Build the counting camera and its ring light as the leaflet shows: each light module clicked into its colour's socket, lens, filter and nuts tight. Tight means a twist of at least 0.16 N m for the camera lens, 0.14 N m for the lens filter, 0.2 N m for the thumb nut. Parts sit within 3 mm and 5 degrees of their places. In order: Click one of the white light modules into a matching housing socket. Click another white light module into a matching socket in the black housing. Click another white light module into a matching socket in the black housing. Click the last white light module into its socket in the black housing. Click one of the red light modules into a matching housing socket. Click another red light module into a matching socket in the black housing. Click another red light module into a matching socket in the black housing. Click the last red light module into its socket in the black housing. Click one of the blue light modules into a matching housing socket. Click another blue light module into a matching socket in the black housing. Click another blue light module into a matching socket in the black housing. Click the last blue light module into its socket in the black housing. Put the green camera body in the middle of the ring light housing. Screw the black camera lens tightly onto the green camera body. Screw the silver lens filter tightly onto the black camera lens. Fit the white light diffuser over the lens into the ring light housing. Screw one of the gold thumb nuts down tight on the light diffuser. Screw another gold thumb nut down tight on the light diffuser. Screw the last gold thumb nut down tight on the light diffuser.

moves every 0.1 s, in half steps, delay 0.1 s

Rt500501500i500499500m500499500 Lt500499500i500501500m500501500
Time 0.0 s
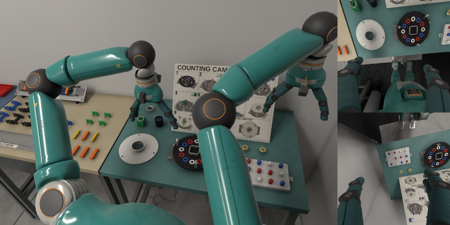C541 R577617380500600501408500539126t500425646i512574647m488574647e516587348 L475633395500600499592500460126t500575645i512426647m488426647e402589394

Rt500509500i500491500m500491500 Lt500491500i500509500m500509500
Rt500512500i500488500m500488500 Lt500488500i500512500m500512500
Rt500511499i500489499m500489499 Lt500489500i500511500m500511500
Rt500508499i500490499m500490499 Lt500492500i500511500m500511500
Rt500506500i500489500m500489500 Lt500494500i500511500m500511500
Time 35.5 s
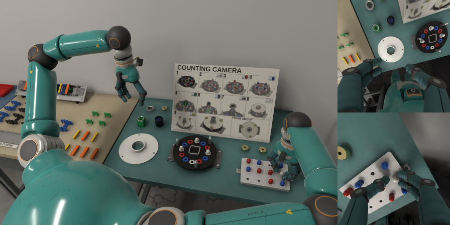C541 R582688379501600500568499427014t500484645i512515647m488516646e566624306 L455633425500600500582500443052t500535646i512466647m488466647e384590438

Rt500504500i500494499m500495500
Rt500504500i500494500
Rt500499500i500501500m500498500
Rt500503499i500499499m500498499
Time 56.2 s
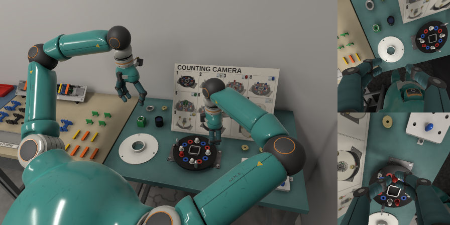C541 R519673412500600499503499400005t500488645i512510646m488510646e554617346 L455633425500600500582500443052t500535646i512466647m488466647e384589438

R409524559503512501500e448500575
R432534542502508499500e459514559
R461540524500504500500e480522532
R485530510
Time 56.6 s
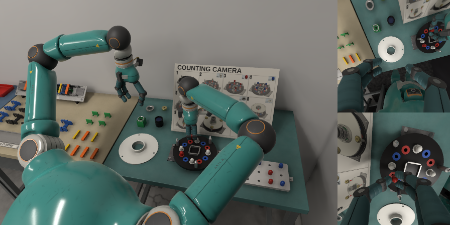C541 R504680422501600500497500400005t500488645i512510646m488510646e545619359 L455632425500600500582500443052t500535646i512466647m488466647e384589438

R497516502
R500504500
hold
hold
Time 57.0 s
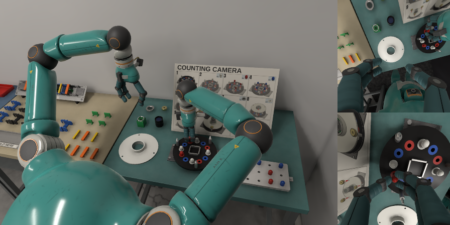C541 R504682422501600500497500400005t500488645i512510646m488510646e544620359 L455633425500600500582500443052t500535646i512466647m488466647e384589438

hold
Rt500507498i500494498m500496499
R501504502t500513494i500489495m500491496
R501508502t500517492i500486494m500487495
R500514500i500485493
R499518498
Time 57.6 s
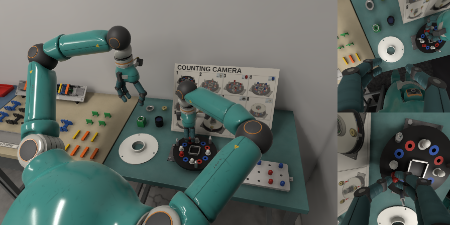C541 R504683422500600500497500400002t500490644i512510646m488508646e545621359 L455633425500600500582500443052t500535646i512466647m488466647e384589438

R499522498i500485493m500489495
R501526497i500486494m500488494
R501526497
R501524497
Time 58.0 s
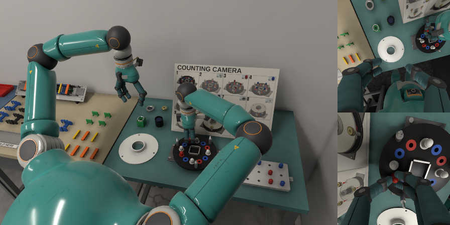C541 R504685422501600500497501400001t500490644i512509646m488507645e545622359 L455633425500600500582500443052t500535646i512466647m488466647e384589438

hold
hold
R501510497t500512495i500489496m500491497
R501504497t500510496i500491497m500493498
R501500497t500508497i500492497m500494498
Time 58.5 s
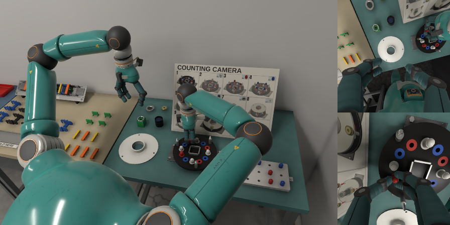C541 R504685422501600500497500400002t500490644i512510646m488508645e545622359 L455633425500600499582500443052t500535646i512466647m488466647e384589438

R501496497t500507497i500493497m500495498
Rt500507497m500496498
R500498500t500506498i500494498
Rm500497499
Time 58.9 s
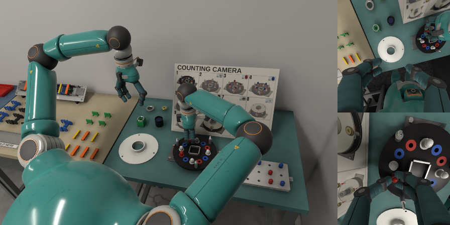C541 R504685422501600500497500400003t500489645i512510646m488508646e545622359 L455633425500600500582500443052t500535646i512466647m488466647e384589438

Ri500495498
Rt500504498i500496498m500497499
Rt500501499i500499499m500499499
Rt500499500i500501500m500501500
Rt500498500i500502500m500502500
R500494500t500497500i500503500m500504500
R502480499t500496500i500504500m500504500
R505462497500504500500m500504500
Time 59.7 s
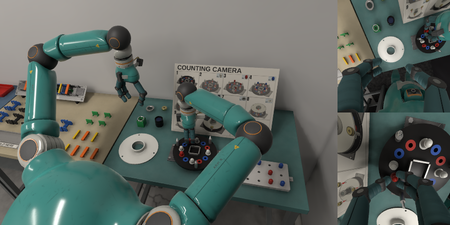C541 R504683422501600500497500400011t500485645i512514647m488512646e545621359 L455633425500600500582500443052t500535646i512466647m488466647e384589438

R522442486500518500500i500503500m500504500
R545432474500534500500
R576458455500548500500
R598492441500554500500t500499501m500502501
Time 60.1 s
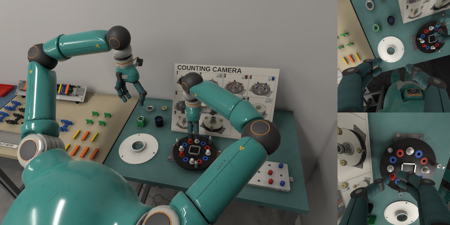C541 R513671417501600500474500403016t500483645i512517647m488516646e550615351 L455633425500600499582500443052t500535646i512466647m488466647e384589438

R606514436500556500500e553500411
R606520436500558500500m500501500e544498411
R606522436500558500500
R606522436500556500500
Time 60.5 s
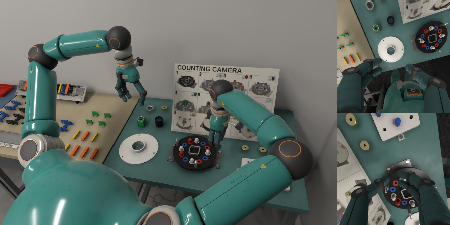C541 R536675403501600501436501423017t500482646i512517647m488517646e560615332 L455633425500600499582500443052t500535646i512466647m488466647e384589438

R606522436500556500500
R607522438500558500500
R606524439500556500500
R599526440500554500500
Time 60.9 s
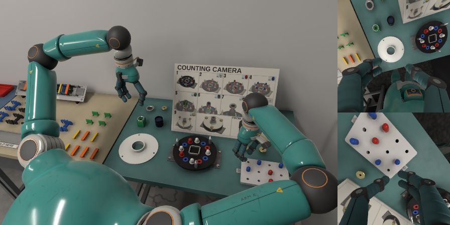C541 R559680390500600501410500456018t500482646i512517647m488517646e564618315 L455633425500600499582500443052t500535646i512466647m488466647e384589438

R583528451499542498500e505504455
R562530464499528498500e502502473
R537532477500514500500
R519530488500504500500
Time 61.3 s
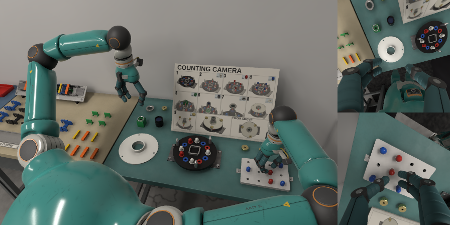C541 R573686382500600500403500478018t500482646i512517647m488517646e565619307 L455633425500600499582500443052t500535646i512466647m488466647e384590438

R510516496
hold
R500502500
hold
Rt500505500i500496500m500496500
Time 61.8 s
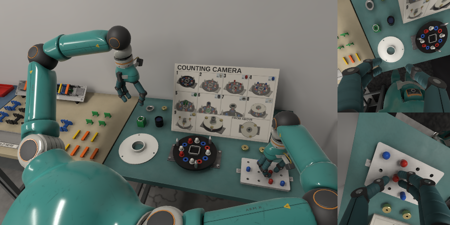C541 R574689381500600500403500478018t500482646i512517647m488517646e566620307 L455633425500600500582500443052t500535646i512466647m488466647e384589438

Rt500506500i500495500
Rt500506500i500495500m500496500
Rt500506500i500495500m500495500
Rt500506500i500495500
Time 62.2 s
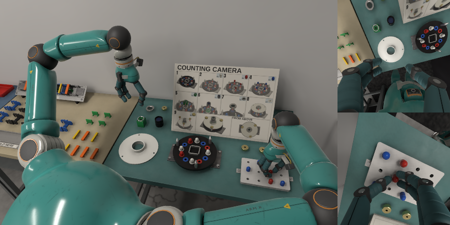C541 R574689381500600500403500478008t500488646i512512647m488513646e566620307 L455633425500600500582500443052t500535646i512466647m488466647e384589438

Rt500502499i500499499m500499500
R499500498t500505497i500496498m500498499
Rt500507496i500494497m500495498
R500500500
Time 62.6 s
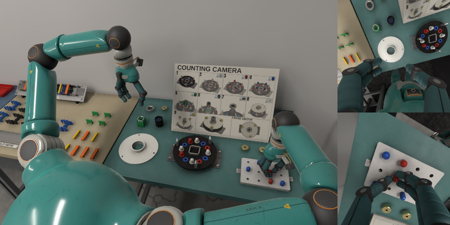C541 R574689381500600500403500478005t500489646i512512647m488512647e566620307 L455633425500600500582500443052t500535646i512466647m488466647e384589438

Ri500493498
Rm500495498
hold
R500498500
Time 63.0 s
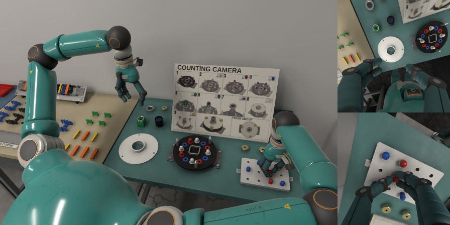C541 R574689381500600500403500478004t500490645i512511647m488512647e566620307 L455633425500600500582500443052t500535646i512466647m488466647e384589438

R500484500
R495470503
R476460515500502500500
R450460529500504500500
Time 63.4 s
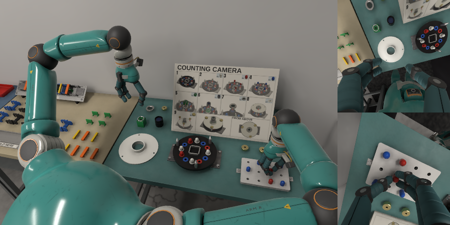C541 R573684382501600500402501478004t500490645i512511647m488511646e565619308 L455633425500600500582500443052t500535646i512466647m488466647e384589438

R421470547500506500500
R399482561500508500500
R390488566498510501500e486484572
R390488566498510501500e481486580
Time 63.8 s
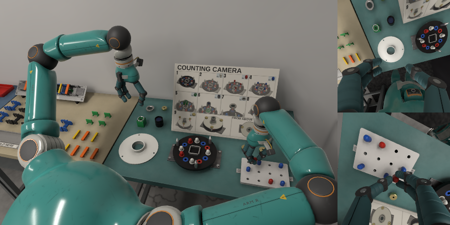C541 R555679392501600500402501483004t500490645i512511647m488511646e563616320 L455633425500600500582500443052t500535646i512466647m488466647e384590438

R390488566500510500500e476490583
R391492563501510502500e470490585
R401500560501510502500
R414510551501508502500
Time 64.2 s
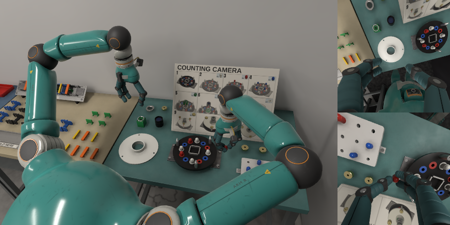C541 R532676406501600500400500490004t500490645i512511647m488511646e557614338 L455633425500600500582500443052t500535646i512466647m488466647e384589438

R441524534
R471530518
R490522506
hold
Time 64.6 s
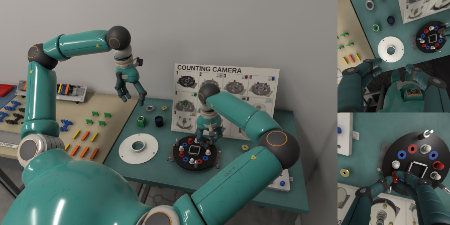C541 R521681412500600500400500493004t500490645i512511647m488511646e554616345 L455633425500600500582500443052t500535646i512466647m488466647e384589438

hold
hold
R503502501t500511496i500490496m500492497
R504506502t500517492i500485493m500487494
R503512501t500518491i500484492m500486493
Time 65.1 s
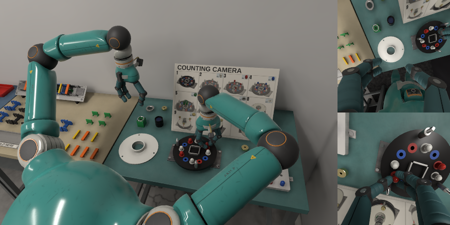C541 R521682412500600500400500493003t500490645i512511647m488511646e554617345 L455633425500600500582500443052t500535646i512466647m488466647e384589438

R500514500m500486494
R500516500i500484493
R500520500
R502524499
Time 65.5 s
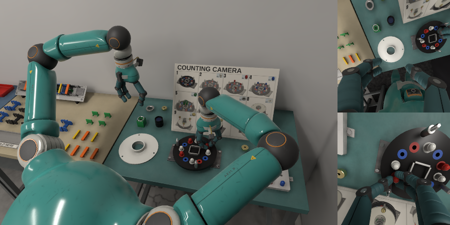C541 R521684412500600500400500493001t500491645i512510646m488510645e554618345 L455632425500600500582500443052t500535646i512466647m488466647e384589438

R502526499
R502524499
R500520500t500518491i500486494m500487495
hold
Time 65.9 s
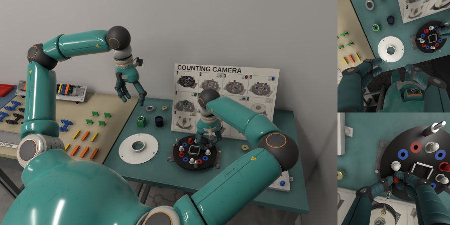C541 R521685412500600501400500493001t500492645i512510646m488510646e554618345 L455632425500600500582500443052t500535646i512466647m488466647e384589438

hold
R500512500t500514493i500488495m500490496
R500504500t500512495i500490497m500492497
R500500500t500510495i500492497m500493497
R500498500t500509496i500492497m500494498
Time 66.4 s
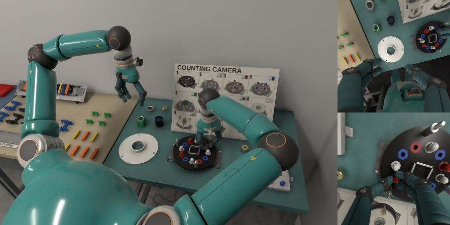C541 R521685412500600500400500493002t500491645i512511647m488511646e554618345 L455633425500600499582500443052t500535646i512466647m488466647e384589438

R500498500t500508496i500492497m500494498
R500498500t500508497i500493498m500495499
hold
R500498500t500507497m500495498
Ri500493497
hold
Rt500504499i500497499m500498499
Rt500501500i500500501m500500501
Rt500498500i500501500m500501500
Rt500497500i500502500m500503500
R500490500t500496499i500504499m500504499
R502472499t500494500i500506500m500506500
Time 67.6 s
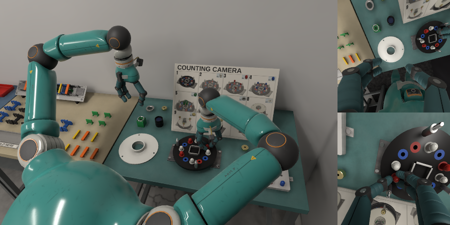C541 R521684412500600500400500493008t500488646i512513648m488513647e554618345 L455633425500600500582500443052t500535646i512466647m488466647e384589438

R518460487500492500500t500495500i500505499m500506500
R541458467500476500500i500502499m500502500
R565468445499460498500m500499500
R583484432500450500500t500499500i500499500
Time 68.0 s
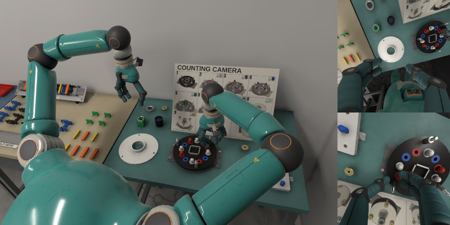C541 R527676408500600500402500481018t500483646i512518646m488518647e558615336 L455633425500600499582500443052t500535646i512466647m488466647e384589438

R593498426500446500500m500499500e532502404
R596502424499446498500e525502404
R593500423497444499500e518504408
R593500423497444499500e513508414
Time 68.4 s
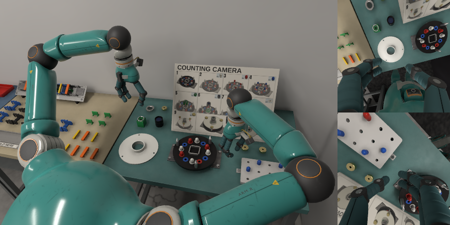C541 R547675392501600500417501445018t500482646i512517647m488517647e564616316 L455633425500600499582500443052t500535646i512466647m488466647e384590438

R591508427500444500500e506504416
R588522429500446500500
R573534443499454498500
R547546461499466498500
